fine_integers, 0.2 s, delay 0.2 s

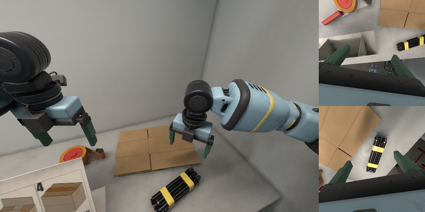R 467 -102 994, 0 0 -100, -47 -88 0, 110. L 401 233 1109, 0 0 -100, 0 -100 0, 110. Base. Head 0 34. Camera 187 0 1364, 83 0 -56, 0 -100 0
46737,-10234,99415,30434,-7649,-33,11000,40113,23295,110918,31392,12,65,11000,0,0,0,-13,5988

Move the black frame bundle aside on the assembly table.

43428,-8499,94040,29233,-11507,-24,11000,40119,23303,110877,31393,12,58,11000,-2,8,0,-19,6003
